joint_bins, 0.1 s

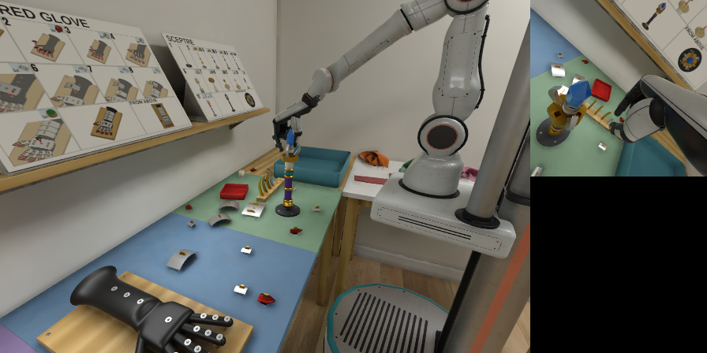R joints -3 -3 129 14 20 -36, 565 66 1009, 3 -5 -100, 96 28 1, 6, tips 21 47 176, 22 87 178, 9 61 105, -14 57 94, -31 55 84. Torso joints 534. Base. Camera 46 914 1281, 55 -75 -37, -81 -59 0

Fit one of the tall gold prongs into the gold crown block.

131 134 126 160 129 86 11 128 128 128 128 128 128 128 128 128 128 128 128 128 128 128 128 128 128 128
